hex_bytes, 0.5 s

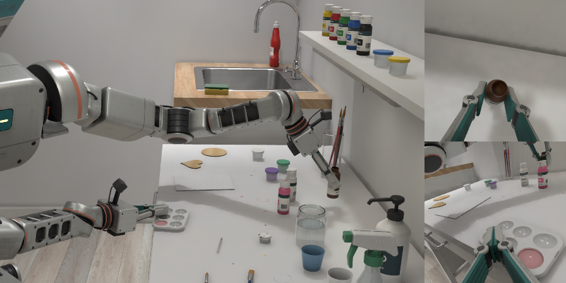R -120 645 1443, 71 19 68, 70 0 -72, 0. L 355 587 1544, 59 81 0, 0 0 -100, 31. Camera 672, 1 30 95, 100 -2 0

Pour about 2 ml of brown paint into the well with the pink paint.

800800800800800800FF18617FF777800800800FFF
